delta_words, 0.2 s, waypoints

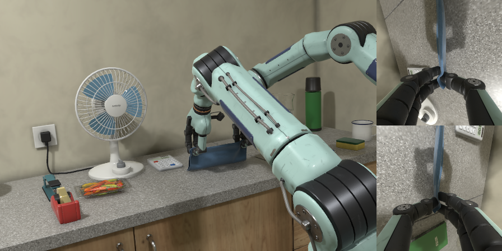R 177 366 1487, -18 87 47, -31 -50 81, 0, tips 0 -12 176, 15 3 178, -15 3 177. L -2 365 1420, -18 86 47, 31 51 -81, 0, tips 0 12 176, 15 -3 178, -15 -4 178. Camera 457, -1 19 98, 100 7 0

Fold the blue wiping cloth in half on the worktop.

R right 24 down 3 near 62 tipnear 1t500520490i500483491m500484492 L right 24 down 3 near 64 tipnear 1t500479489i500517491m500517491
